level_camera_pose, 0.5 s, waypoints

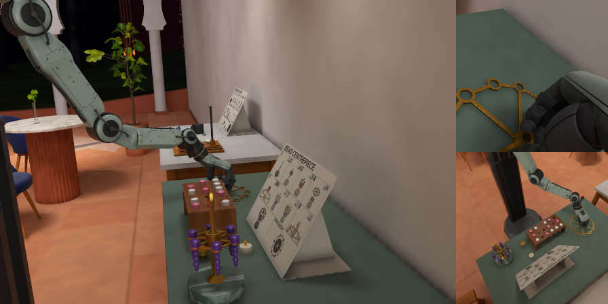R -55 569 1718, 4 100 1, 98 -4 19, 13, tips 19 41 148, 31 75 150, 7 71 149, -13 51 68. Camera 594, -1 23 97, 100 5 0
R486642680504600501598496519013t500500500i500500500m500500500r500500500

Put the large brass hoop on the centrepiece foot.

R486642679504600501598496519027t501493501i499506500m500507501r500499507
